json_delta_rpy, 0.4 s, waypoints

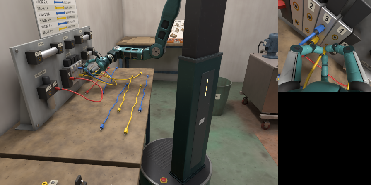R 407 419 917, 42 80 -43, 88 -48 -4, 13, tips 0 -13 136, 10 6 144, -16 9 138. Base. Camera -690 864 1290, 71 -56 -42, -62 -78 -2

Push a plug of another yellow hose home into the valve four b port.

{"arm": {"position": {"x": 1.1, "y": 0.9, "z": -0.1}, "rotation": {"roll": -0.1, "pitch": -0.1, "yaw": -0.2}, "grip": 0.00, "thumb": {"thumb_x": 0.0, "thumb_y": 5.2, "thumb_z": -3.5}, "index": {"index_x": 1.1, "index_y": 0.5, "index_z": 1.0}, "middle": {"middle_x": 5.5, "middle_y": -3.4, "middle_z": -3.5}}}
